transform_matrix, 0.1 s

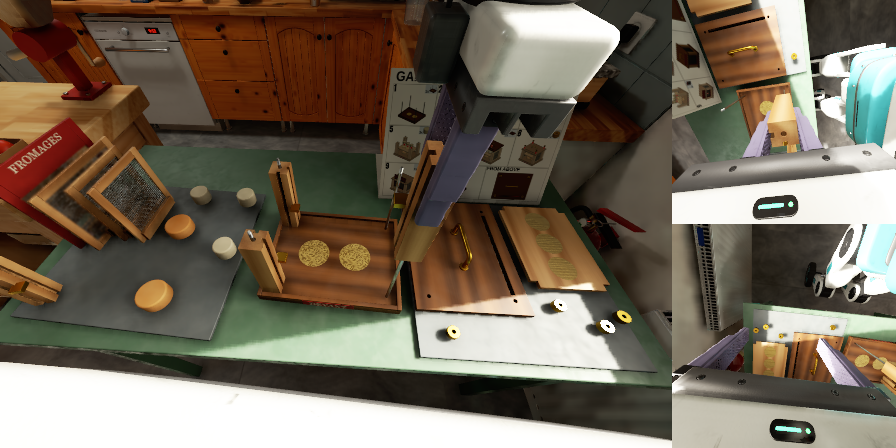R 260 -404 294, 0 0 -100, 0 100 0, 128. L 337 -72 299, 0 0 -100, -100 0 0, 36. Base. Head 6 53. Camera 144 7 496, 60 6 -80, 10 -99 0
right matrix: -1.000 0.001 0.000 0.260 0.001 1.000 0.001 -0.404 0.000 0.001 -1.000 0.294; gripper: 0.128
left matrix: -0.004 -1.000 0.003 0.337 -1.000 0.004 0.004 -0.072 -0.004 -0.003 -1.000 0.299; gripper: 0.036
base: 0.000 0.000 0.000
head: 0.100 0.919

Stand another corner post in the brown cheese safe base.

left matrix: -0.004 -1.000 0.003 0.337 -1.000 0.004 0.004 -0.071 -0.004 -0.003 -1.000 0.292; gripper: 0.026
head: 0.099 0.919
